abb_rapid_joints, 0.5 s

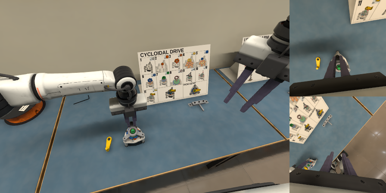R joints 104 74 -79 126 108 -108 -70, 329 -310 303, 0 0 -100, -81 -58 0, 35. L joints 83 13 -97 91 -97 81 -97, 430 7 88, 0 0 -100, 7 -100 0, 15. Torso joints 391. Base. Head -9 48. Camera 148 -12 578, 66 -10 -74, -15 -99 0
T_ROB_R: MoveAbsJ [104.4,73.6,-78.7,126.0,108.4,-107.5,-69.9], vmax, fine, tool0;
T_ROB_R: g_MoveTo 35.1;
T_ROB_L: MoveAbsJ [83.1,13.3,-97.5,91.4,-97.2,81.2,-97.0], vmax, fine, tool0;
T_ROB_L: g_MoveTo 14.9;
Set_torso [390.6];
Set_base [0.0,0.0,0.0];
Set_head [-8.5,48.1];

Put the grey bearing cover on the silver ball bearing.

T_ROB_R: g_MoveTo 35.4;
T_ROB_L: MoveAbsJ [83.1,13.3,-97.5,91.3,-97.2,81.2,-97.0], vmax, fine, tool0;
T_ROB_L: g_MoveTo 29.9;
Set_head [-8.7,48.0];
